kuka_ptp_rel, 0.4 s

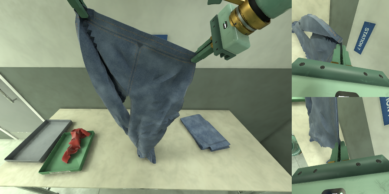R joints 109 50 -64 114 -122 106 -56, 436 -165 1602, 58 33 -74, 80 -10 59, 4. L joints 133 36 -79 91 -130 121 100, 458 175 1720, 68 -6 -73, 73 -7 68, 4. Torso joints 639. Base. Head 0 37. Camera 99 0 1692, 80 0 -60, 0 -100 0

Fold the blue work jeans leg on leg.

R: PTP_REL {A1 10.34, A2 -3.40, A3 -4.70, A4 -5.82, A5 -3.94, A6 7.04, A7 -5.96}
R: GRIP(0.0)
L: PTP_REL {A1 0.43, A2 0.32, A3 0.47, A4 1.10, A5 -1.47, A6 -0.53, A7 2.33}
L: GRIP(0.0)
